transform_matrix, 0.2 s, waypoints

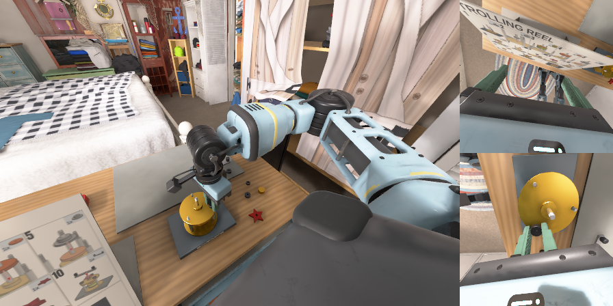R 414 -169 107, 0 1 -100, 99 10 1, 21. L 436 283 338, 0 0 -100, 0 -100 0, 110. Base. Head -38 39. Camera 180 -52 504, 61 -48 -63, -62 -79 0
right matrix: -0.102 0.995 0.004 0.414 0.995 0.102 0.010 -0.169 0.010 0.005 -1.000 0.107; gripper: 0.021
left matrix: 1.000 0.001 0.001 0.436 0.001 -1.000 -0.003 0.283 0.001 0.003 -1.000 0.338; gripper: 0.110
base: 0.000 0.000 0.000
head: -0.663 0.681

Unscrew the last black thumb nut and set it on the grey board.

right matrix: -0.565 0.825 0.007 0.414 0.825 0.565 0.008 -0.170 0.002 0.010 -1.000 0.106; gripper: 0.012
left matrix: 1.000 0.001 0.001 0.437 0.001 -1.000 0.000 0.283 0.001 0.000 -1.000 0.338
base: -0.001 0.000 0.000
head: -0.653 0.681
